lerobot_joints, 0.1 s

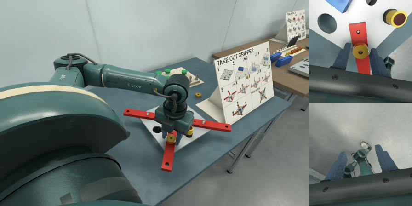R joints 98 97 -94 124 -89 93 -110, 309 -421 167, 0 0 -100, -68 -73 0, 60. L joints 61 71 -71 129 -103 89 73, 339 277 91, 0 0 -100, 29 -96 0, 41. Torso joints 406. Base. Head 50 40. Camera 84 65 524, 49 59 -64, 76 -64 0
{"right_j1.pos": 97.7, "right_j2.pos": 96.9, "right_j3.pos": -94.3, "right_j4.pos": 123.9, "right_j5.pos": -89.1, "right_j6.pos": 93.2, "right_j7.pos": -110.1, "right_grip.pos": 55, "left_j1.pos": 61.2, "left_j2.pos": 71.0, "left_j3.pos": -71.4, "left_j4.pos": 128.9, "left_j5.pos": -102.5, "left_j6.pos": 89.0, "left_j7.pos": 73.4, "left_grip.pos": 37, "t1.pos": 406.0, "forward.pos": 0.0, "left.pos": 0.0, "turn_left.pos": 0.0, "pan.pos": 49.9, "tilt.pos": 40.0}

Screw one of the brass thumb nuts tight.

{"right_j1.pos": 97.8, "right_j2.pos": 96.9, "right_j3.pos": -94.3, "right_j4.pos": 123.9, "right_j5.pos": -89.1, "right_j6.pos": 93.2, "right_j7.pos": -110.1, "right_grip.pos": 55, "left_j1.pos": 59.4, "left_j2.pos": 70.9, "left_j3.pos": -69.4, "left_j4.pos": 128.9, "left_j5.pos": -102.7, "left_j6.pos": 89.5, "left_j7.pos": 102.0, "left_grip.pos": 37, "t1.pos": 406.0, "forward.pos": 0.2, "left.pos": 0.0, "turn_left.pos": 0.0, "pan.pos": 49.9, "tilt.pos": 40.0}
